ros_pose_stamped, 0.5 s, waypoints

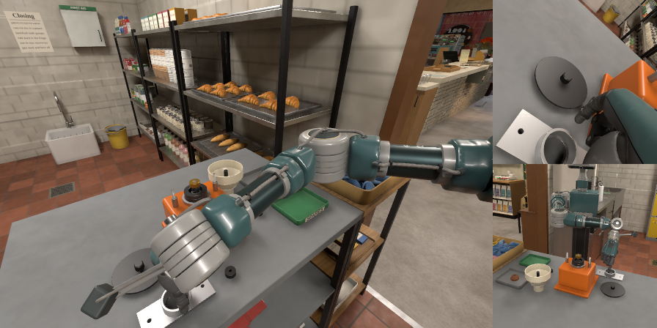R 534 211 57, 0 0 -100, 97 -25 0, 48, tips 15 3 125, 15 90 126, 6 44 74, -10 40 66, -21 39 60. Base. Camera 262 326 467, 55 -69 -48, -79 -62 -1
pose: {position: {x: 0.5340, y: 0.2106, z: 0.0568}, orientation: {x: 0.790, y: 0.613, z: -0.002, w: 0.001}}
gripper: {position: 0.0484}
thumb: {thumb_x: 0.0151, thumb_y: 0.0034, thumb_z: 0.1246}
index: {index_x: 0.0149, index_y: 0.0901, index_z: 0.1256}
middle: {middle_x: 0.0064, middle_y: 0.0436, middle_z: 0.0739}
ring: {ring_x: -0.0097, ring_y: 0.0402, ring_z: 0.0663}
little: {little_x: -0.0215, little_y: 0.0386, little_z: 0.0598}
base: {forward: 0.0000, left: 0.0000, turn_left: 0.000}

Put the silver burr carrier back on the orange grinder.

pose: {position: {x: 0.5359, y: 0.2094, z: 0.0250}, orientation: {x: 0.790, y: 0.613, z: -0.002, w: 0.001}}
gripper: {position: 0.0483}
thumb: {thumb_x: 0.0150, thumb_y: 0.0036, thumb_z: 0.1246}
index: {index_x: 0.0150, index_y: 0.0903, index_z: 0.1256}
middle: {middle_x: 0.0066, middle_y: 0.0437, middle_z: 0.0732}
little: {little_x: -0.0213, little_y: 0.0387, little_z: 0.0599}
base: {forward: -0.0001, left: 0.0000, turn_left: 0.000}
